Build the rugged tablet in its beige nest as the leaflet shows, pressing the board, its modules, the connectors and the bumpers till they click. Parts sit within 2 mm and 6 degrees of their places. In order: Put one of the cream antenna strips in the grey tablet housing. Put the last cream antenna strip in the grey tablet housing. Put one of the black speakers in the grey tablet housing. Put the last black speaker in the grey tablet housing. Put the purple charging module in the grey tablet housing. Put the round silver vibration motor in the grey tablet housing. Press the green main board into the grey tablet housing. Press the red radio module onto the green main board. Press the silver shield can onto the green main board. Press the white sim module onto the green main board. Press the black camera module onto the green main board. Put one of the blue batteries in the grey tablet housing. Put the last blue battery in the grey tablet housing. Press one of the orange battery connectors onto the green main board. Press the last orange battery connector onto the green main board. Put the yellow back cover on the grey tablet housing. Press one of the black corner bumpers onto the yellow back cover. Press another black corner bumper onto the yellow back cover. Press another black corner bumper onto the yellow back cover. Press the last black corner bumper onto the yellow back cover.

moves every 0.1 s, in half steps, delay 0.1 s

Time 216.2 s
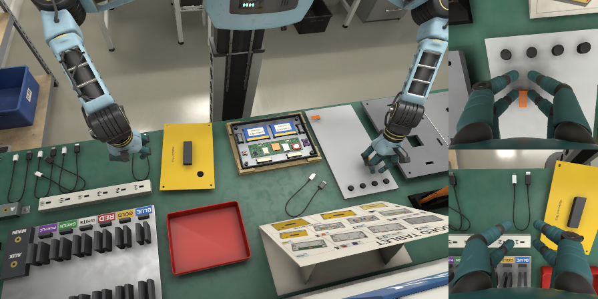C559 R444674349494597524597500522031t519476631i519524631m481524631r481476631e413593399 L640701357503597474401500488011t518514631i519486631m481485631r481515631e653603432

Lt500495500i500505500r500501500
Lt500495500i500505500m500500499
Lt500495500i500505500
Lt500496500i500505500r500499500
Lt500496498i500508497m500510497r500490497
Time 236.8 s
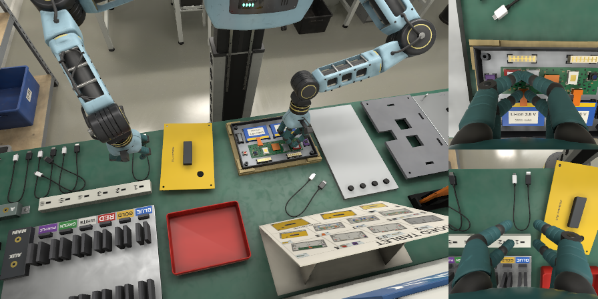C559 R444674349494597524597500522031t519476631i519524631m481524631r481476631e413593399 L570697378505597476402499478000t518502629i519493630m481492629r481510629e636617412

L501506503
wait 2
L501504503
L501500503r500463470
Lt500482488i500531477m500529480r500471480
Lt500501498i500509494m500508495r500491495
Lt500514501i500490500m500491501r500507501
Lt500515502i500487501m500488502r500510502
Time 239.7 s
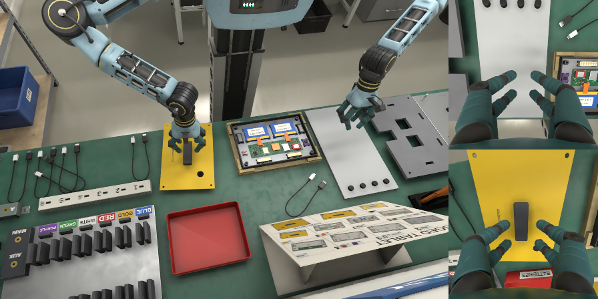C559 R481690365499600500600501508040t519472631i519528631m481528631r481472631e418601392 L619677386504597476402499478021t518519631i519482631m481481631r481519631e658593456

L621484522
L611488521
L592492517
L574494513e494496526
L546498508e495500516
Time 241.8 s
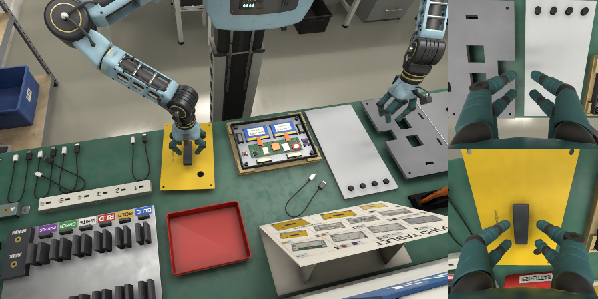C559 R481692365500600500600500508040t519472631i519528631m481528631r481472631e419602392 L649674391505597476402499478021t518519631i519482631m481481631r481519631e656587473

R495532501
R497524501
R499516502t500506500i500494500m500494500r500505500
R499508502500502500500t500512500i500488500m500488500r500511500
R499504502m500489500r500511500
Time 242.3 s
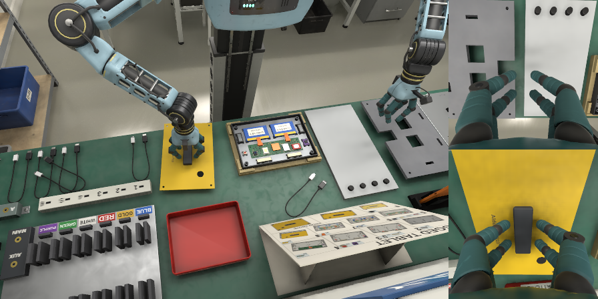C559 R480699365500600500600500508038t519473631i519527631m481527631r481472631e420604391 L649674391505597476402499478021t518519631i519482631m481481631r481519631e656587473

R499502502t500508497i500488497m500489497r500512497
Rt500519491i500473487m500473487r500527488
Rt500529484i500459473m500459473r500540475
Rt500530483i500458471m500458471r500542472
Ri500458471m500458471
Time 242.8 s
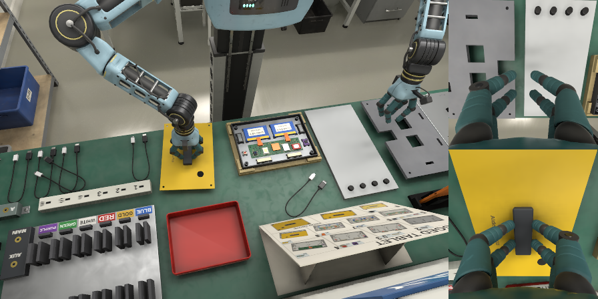C559 R480699365500600500600500507023t519481630i519520631m481519630r481480630e420605391 L649674391505597476402499478021t518519631i519482631m481481631r481519631e656587473

hold
R499494502
R499484502
R499466502
R499444502
R514430508500510500500
R536426521500526500500e501482494
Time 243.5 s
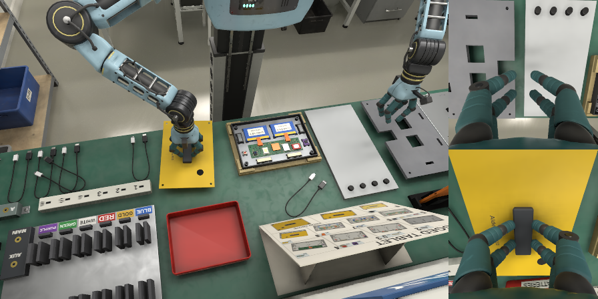C559 R480696365500600500600500507023t519481630i519520631m481519630r481480630e419603392 L649674391505597476402499478021t518519631i519482631m481481631r481519631e656587473

R562438536500544500500e516496477
R581462547500558500500
R591482554500566500500
R594494557500568500500
R596498558500570500500
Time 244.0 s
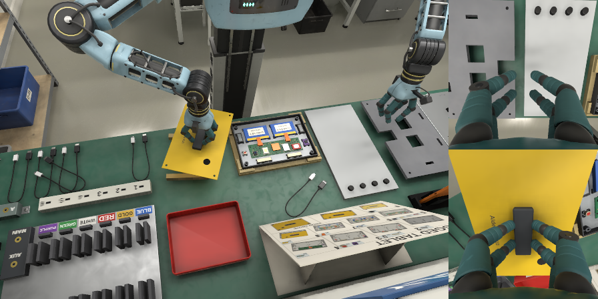C559 R493684372499600500597501476023t519481630i519520631m481519630r481480630e423604387 L649674391505597476402499478021t518519631i519482631m481481631r481519631e656586473

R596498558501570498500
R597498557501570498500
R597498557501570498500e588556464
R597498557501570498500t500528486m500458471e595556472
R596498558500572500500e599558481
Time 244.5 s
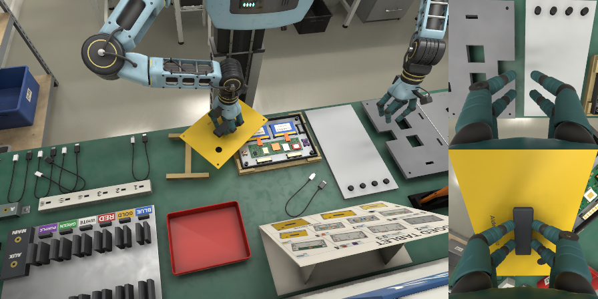C559 R514684384499600500573501431023t519481630i519520631m481519630r481480630e439616378 L650674391505597476402499478021t518519631i519482631m481481631r481519631e656586473

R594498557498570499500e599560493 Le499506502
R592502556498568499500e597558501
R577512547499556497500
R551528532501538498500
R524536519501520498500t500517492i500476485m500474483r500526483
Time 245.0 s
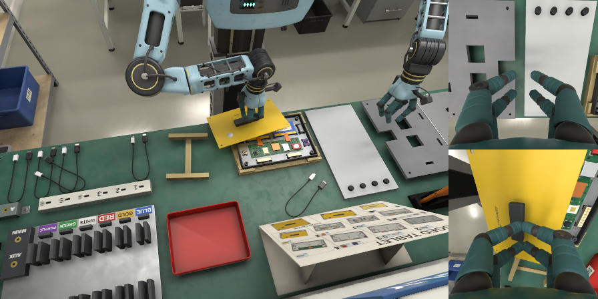C559 R534684395499600501531501405000t519493625i519503624m481504624r481495625e460628376 L650674391505597476402499478021t518519631i519482631m481481631r481519631e656587473

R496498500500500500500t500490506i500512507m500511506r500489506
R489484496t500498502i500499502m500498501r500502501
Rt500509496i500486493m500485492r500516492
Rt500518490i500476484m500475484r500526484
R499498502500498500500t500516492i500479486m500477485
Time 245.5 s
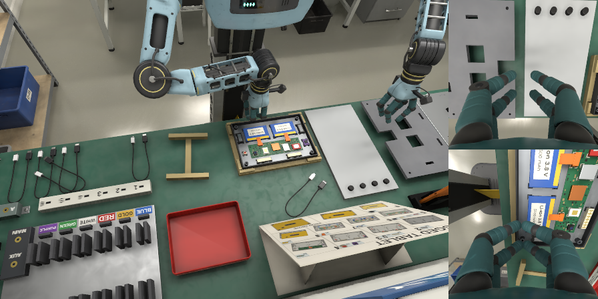C559 R535686396499600501526501403000t519491628i519503626m481506627r481494627e462630377 L649674391505597476402499478021t518519631i519482631m481481631r481519631e656587473

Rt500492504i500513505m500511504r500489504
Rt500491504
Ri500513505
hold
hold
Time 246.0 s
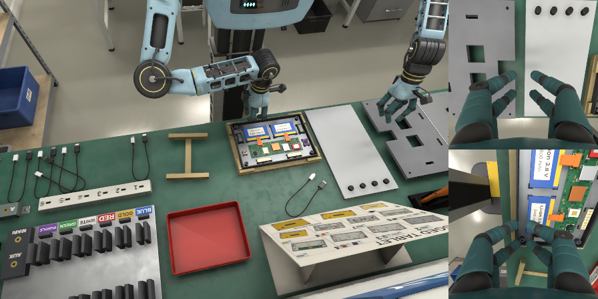C559 R536685396499600501527501404012t519485631i519513630m481514630r481486630e462629377 L650674391505597476402499478021t518519631i519482631m481481631r481519631e656587473

hold
hold
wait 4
B495500500
B485500500
B473500500
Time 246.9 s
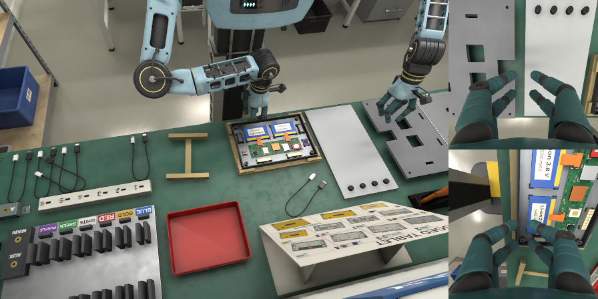C559 R535686397499600501527502404016t519484631i519516631m481516631r481484631e462629378 L649674392504597476402499478021t518519631i519482631m481481631r481519631e656587474

B461500500
B452500500
B445500500
R497500501 B440500500
B436500500
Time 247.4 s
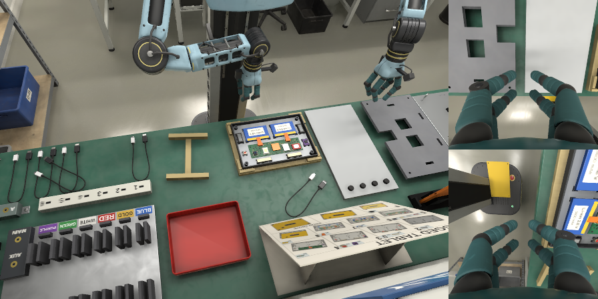C559 R530685422499600501527501404016t519484631i519516631m481516631r481484631e457630399 L644674417505597476402499478021t518519631i519482631m481481631r481519631e651587496

B435500500
B437500500
B440500500
B446500500
B454500500
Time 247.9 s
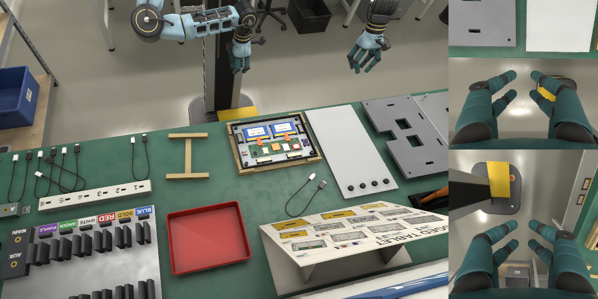C559 R523685456499600501527501404016t519484631i519516631m481516631r481484631e450629433 L637674451505597476402499478021t518519631i519482631m481481631r481519631e644587529

B463500500
B474500500
B485500500
hold
hold
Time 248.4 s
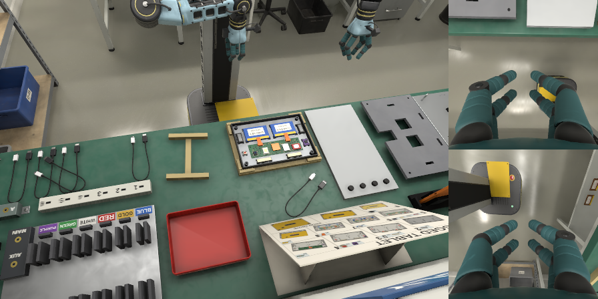C559 R520685471499600500527501404016t519484631i519516631m481516631r481484631e446629451 L634673466505597476402499478021t518519631i519482631m481481631r481519631e640587547

hold
hold
hold
hold
hold
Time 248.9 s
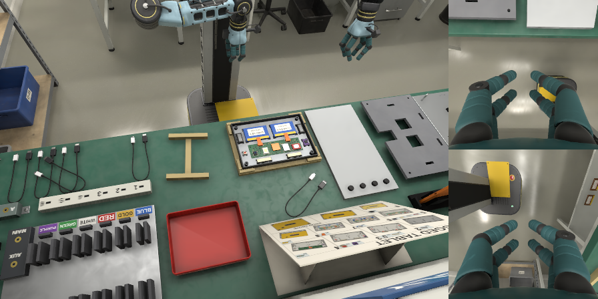C559 R520685470499600501527501404016t519484631i519516631m481516631r481484631e446629451 L634674465505597476402499478021t518519631i519482631m481481631r481519631e640587547

hold
hold
hold
hold
hold
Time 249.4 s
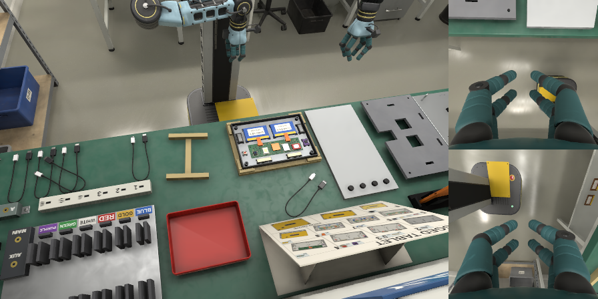C559 R520685470499600501527501404016t519484631i519516631m481516631r481484631e446629451 L634674465505597476402499478021t518519631i519482631m481481631r481519631e640587547

R497502501 L497502501
R497508501e500508500 L497508501e501510498
R497516501e500518500 L497514501e500518500
R499524502e501526498 L499522502e500526500
R499532502e501534498 L499530502e500534500
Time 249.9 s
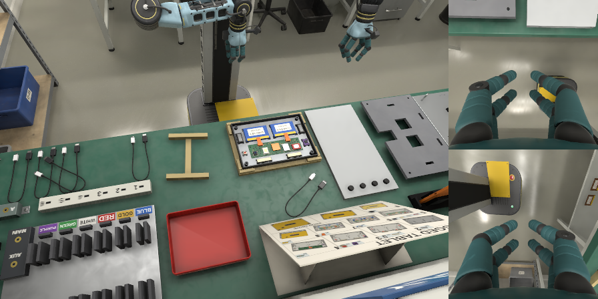C559 R520687470499600501527501404016t519484631i519516631m481516631r481484631e446631451 L634676465505597476402499478021t518519631i519482631m481481631r481519631e640588547

R499540502e501542498 L499538502e500542500
R497548501e500550500 L497546501e500550500
R497554501e500554500 L496554502e501554498
R497562501e501558503 L496562502e500556496
R499566502e501558503 L497566501e501558494
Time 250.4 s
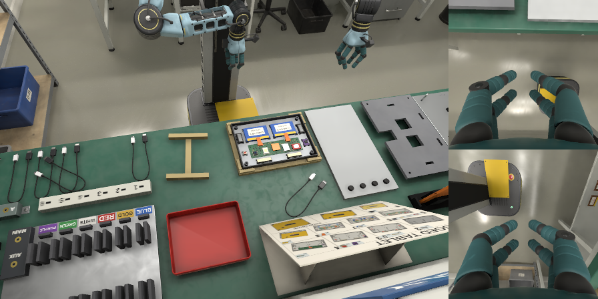C559 R520697470499600501527501404016t519484631i519516631m481516631r481484631e446640451 L634685465505597476402499478021t518519631i519482631m481481631r481519631e640597547

R499560502e501556503 L499560502e500556496
R499554502e500552500 L499554502e501552498
R497550501e500552500 L499550502e500552500
R497552501e500552500 L497550501e500552500
R497552501e500552500 L497550501e501552498
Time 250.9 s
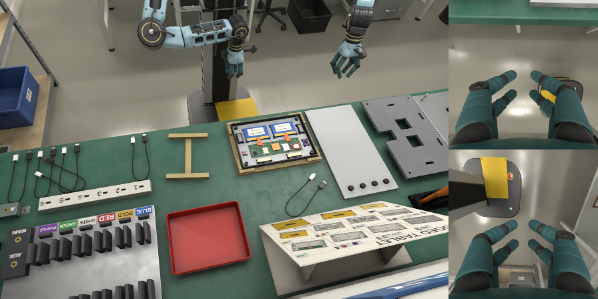C559 R520709470499600501527501404016t519484631i519516631m481516631r481484631e446651451 L634698465505597476402499478021t518519631i519482631m481481631r481519631e641609546

R497552501e500552500 L497548501e501552498
R499552502e500552500 L497550501e501552498
R499550502e500552500 L497550501e500552500
R499550502e501552498 L499550502e500552500
R497552501e500554500 L499552502e500554500
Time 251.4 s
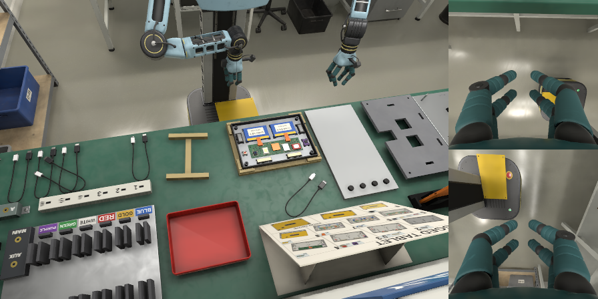C559 R520721470499600501527501404016t519484631i519516631m481516631r481484631e446662451 L634709465505597476402499478021t518519631i519482631m481481631r481519631e641620546

R497552501e500554500 L499552502e500554500
R497556501e500554500 L497554501e501554498
R499554502e500554500 L497552501e501554498
R499552502e501552498 L497550501e500554500
R499550502e501552498 L499550502e500554500
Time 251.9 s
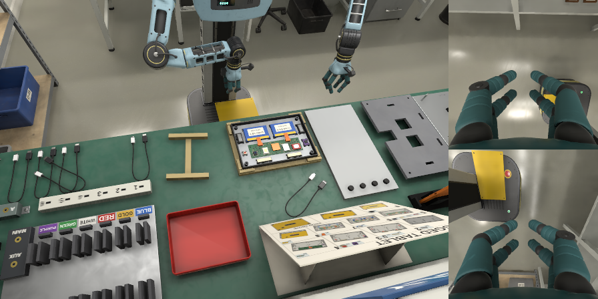C559 R520732470499600501527501404016t519484631i519516631m481516631r481484631e446674451 L634720465505597476402499478021t518519631i519482631m481481631r481519631e641631546

R499554502e500554500 L499552502e500554500
R497554501e500554500 L499552502e501554498
R497552501e500554500 L497550501e500554500
R497554501e500554500 L497552501e501554498
R499552502e500554500 L497552501e500554500
